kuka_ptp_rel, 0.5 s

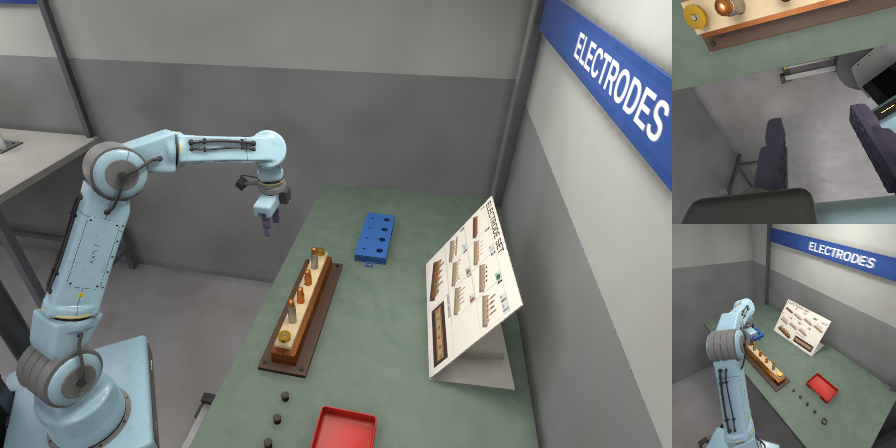R joints -37 29 -23 79 -15 89 22, 564 206 1119, 0 0 -100, -58 -82 0, 50. Torso joints 514. Base. Camera 361 -713 1734, 31 77 -56, 92 -38 -1

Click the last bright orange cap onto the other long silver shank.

END
